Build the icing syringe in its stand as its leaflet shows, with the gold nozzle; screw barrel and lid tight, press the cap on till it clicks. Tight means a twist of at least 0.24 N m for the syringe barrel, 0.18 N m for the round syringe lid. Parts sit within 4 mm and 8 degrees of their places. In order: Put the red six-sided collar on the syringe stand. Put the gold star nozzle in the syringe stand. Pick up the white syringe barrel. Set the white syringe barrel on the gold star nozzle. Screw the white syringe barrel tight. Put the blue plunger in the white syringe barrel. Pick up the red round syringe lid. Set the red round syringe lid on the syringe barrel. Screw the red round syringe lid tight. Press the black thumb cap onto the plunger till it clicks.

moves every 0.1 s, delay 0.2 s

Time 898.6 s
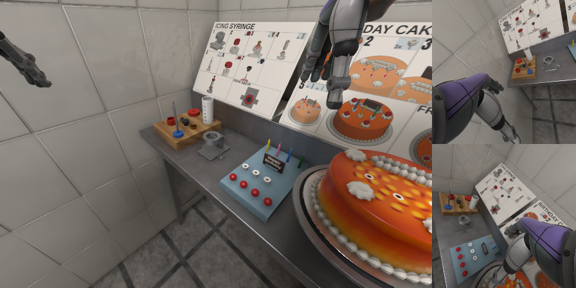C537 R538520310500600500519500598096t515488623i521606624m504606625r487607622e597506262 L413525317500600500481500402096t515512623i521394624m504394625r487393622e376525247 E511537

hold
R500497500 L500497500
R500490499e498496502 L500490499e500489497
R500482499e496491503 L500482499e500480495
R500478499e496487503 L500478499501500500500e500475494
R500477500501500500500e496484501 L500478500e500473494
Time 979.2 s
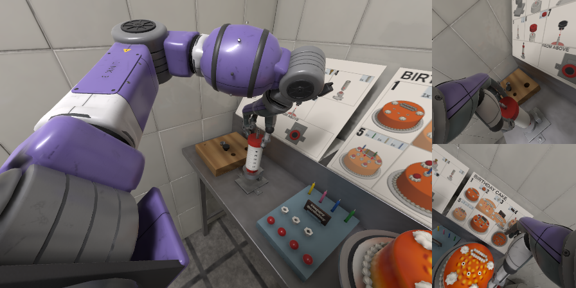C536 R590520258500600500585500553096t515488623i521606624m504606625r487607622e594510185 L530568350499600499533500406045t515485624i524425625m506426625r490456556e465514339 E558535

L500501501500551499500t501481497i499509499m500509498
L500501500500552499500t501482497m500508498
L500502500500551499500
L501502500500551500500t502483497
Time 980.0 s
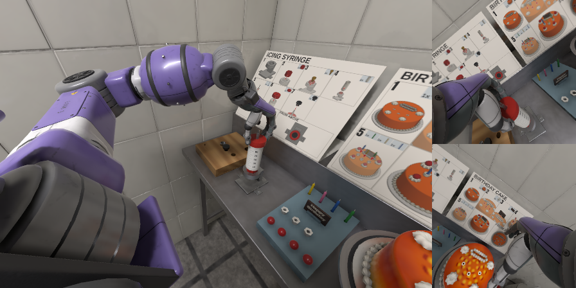C536 R590520258500600500585500553096t515488623i521606624m504606625r487607622e594510184 L531568350499600500405499467045t515486624i524425626m506426625r490456556e435533335 E558535

L500502499500552500500
L501502499500552500500
L501502499499551500500
L500502499499551500500e543488510
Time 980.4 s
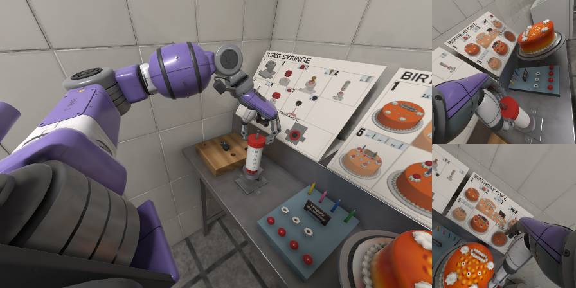C536 R590520258500600500585500553096t515488623i521606624m504606625r487607622e594510184 L531568349500600501405500531045t515486624i524425626m506426625r490456556e440531337 E558535

L500502499500551500500
L500502499500550500500
L500502499500550501500e547489502
L499501499500548501500
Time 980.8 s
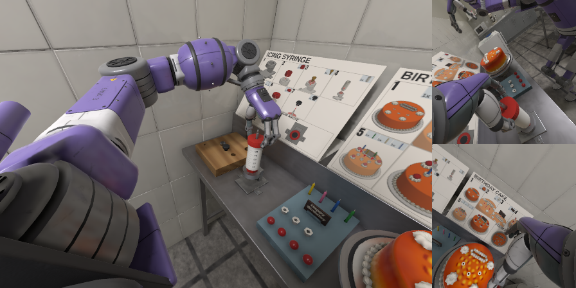C536 R590520258500600500585500553096t515488623i521606624m504606625r487607622e594510184 L531568349501600500452500588045t515486624i524425626m506426625r490456556e457527341 E558535

L499501499500541501500
L500501500500530501500
L500501500500517500500
Lt500483498m501507499
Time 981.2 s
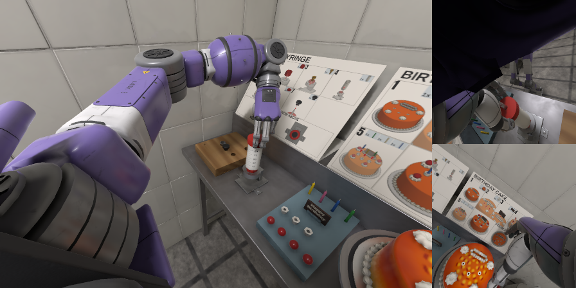C536 R590520258500600500585500553096t515488623i521606624m504606625r487607622e594510185 L530568349501600500517500599045t515486624i524425626m506426625r490456556e474524341 E558535

hold
hold
L500502500500500501500t500492499i499504499m500504499
L500502500500499501500t501500500i499500500m499500500
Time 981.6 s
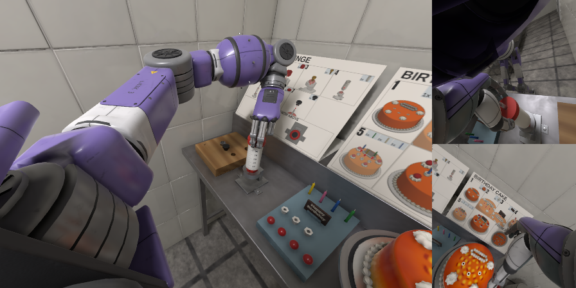C536 R590520258500600500585500553096t515488623i521606624m504606625r487607622e594510185 L531568348501600500531500595045t515486624i524425626m507426626r490456556e477524341 E558535

L500502500500498500500t500501500i500499500m499499500
L500502500500497500500t501501500i500498500m500498500
L500501500500488500500t501502500i500498500m500498500e490498500
L500499500500476500500t501502500i500497500m500497500
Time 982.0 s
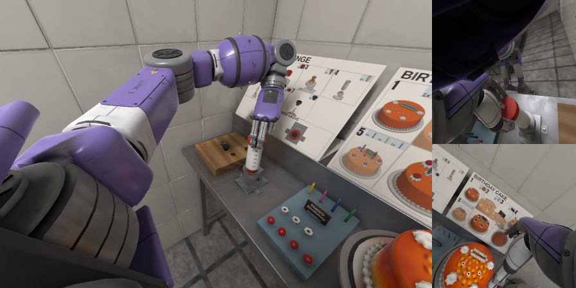C536 R590520258500600500585500553096t515488623i521606624m504606625r487607622e594510185 L531568348500600500529500596048t515488624i524424626m506425626r490456556e477524341 E558535

L500499501500461500500t500507500i500491500m500490500r500502504
L501499501500450500500t500506500i500491500m500490500r500503506
L500499501500445499500t500503500r500503507e450506497
L500499501500443499500r500501506
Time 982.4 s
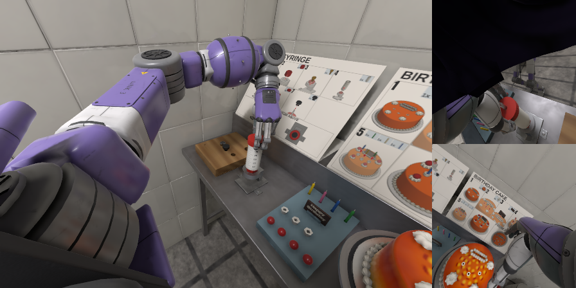C536 R590520258500600500585500553096t515488623i521606624m504606625r487607622e594510184 L531568349499600500495500600055t516491624i524420626m506421626r490457556e469525342 E558535

L500499501500443499500t500499500r500500504
L500498501500444499500
L500498501500444499500r500500501
L500498501500446499500r500500501
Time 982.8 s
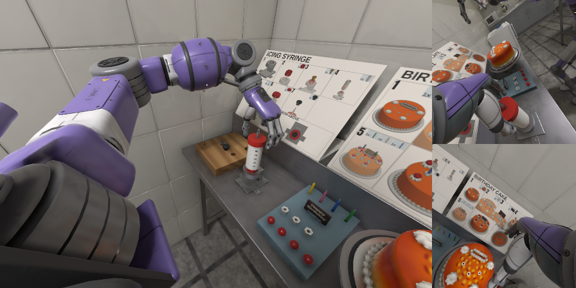C536 R590520258500600500585500553096t515488623i521606624m504606625r487607622e594510185 L531568349499600500417499556065t515494624i524413626m506413626r490460565e444529338 E558535

L500499501501447499500
L500499500501449499500
L500500500500449499500
L500500501500448500500
